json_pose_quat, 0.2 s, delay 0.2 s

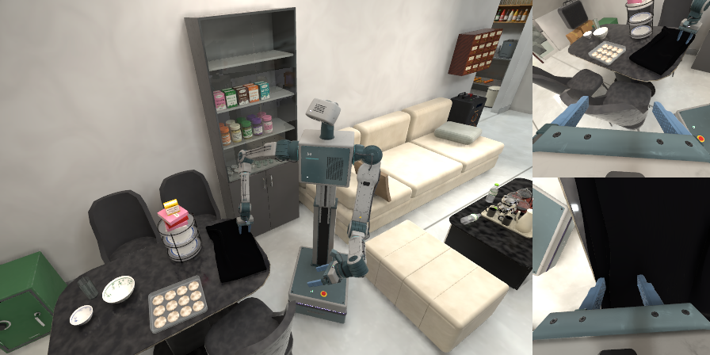R 182 -535 797, 9 -13 -99, 60 -79 15, 55. L 665 27 1099, 1 -83 -56, -94 19 -29, 110. Camera 1448 114 2162, -79 -28 -55, -29 96 -8
{"right": {"position": [0.182, -0.535, 0.797], "rotation": [0.074, 0.944, 0.319, 0.022], "gripper": 0.055}, "left": {"position": [0.665, 0.027, 1.099], "rotation": [0.265, 0.507, -0.724, 0.384], "gripper": 0.110}}

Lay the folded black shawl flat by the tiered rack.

{"right": {"position": [0.183, -0.539, 0.775], "rotation": [0.052, 0.946, 0.319, 0.016], "gripper": 0.047}, "left": {"rotation": [0.265, 0.507, -0.724, 0.385]}}
